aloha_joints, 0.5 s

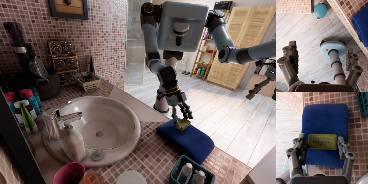R joints 32 -9 67 17 -76 -39, 619 -60 82, 33 44 -83, 68 -73 -11, 72. L joints 53 0 62 0 -115 0, 615 242 223, 0 0 -100, 0 -100 0, 104. Torso joints 557. Camera 1065 -303 458, -88 4 -47, 0 100 9
[0.931, 0.000, 1.085, 0.000, -2.007, 0.000, 1.00, 0.556, -0.162, 1.167, 0.302, -1.332, -0.673, 0.69, 0.557]

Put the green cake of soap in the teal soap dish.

[0.931, 0.000, 1.086, 0.000, -2.007, 0.000, 1.00, 0.576, -0.150, 1.218, 0.313, -1.401, -0.653, 0.56, 0.557]
